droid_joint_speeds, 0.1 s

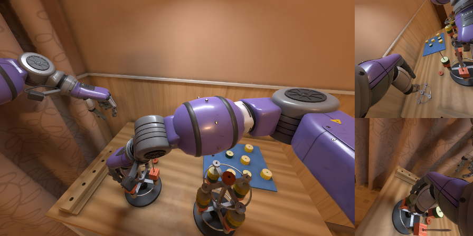R joints 102 13 -97 115 63 -54 43, 329 151 161, 0 0 -100, 38 93 0, 29, tips 15 24 124, 24 67 125, 6 69 125, -10 43 56. L joints -55 120 64 81 139 -56 -64, 524 261 261, 13 -10 -99, -36 92 -14, 10, tips 15 -29 124, 15 -65 125, 7 -43 74, -10 -40 66. Torso joints 520. Base. Camera 115 0 533, 82 0 -57, 0 -100 0

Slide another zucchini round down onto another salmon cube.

[-0.05, 0.00, -0.03, -0.01, -0.06, 0.02, 0.01, 0.85, 0.000, 0.000, 0.000, 0.000, 0.000, 0.000, 0.000, 0.000, 0.000, 0.000, 0.000, 0.000, 0.00, 0.00, 0.00, 0.00, 0.00, 0.00, 0.00, 0.90, 0.000, 0.000, 0.000, 0.000, 0.000, 0.000, 0.000, 0.000, 0.000, 0.000, 0.000, 0.000, 0.000, 0.000, 0.000, 0.00]
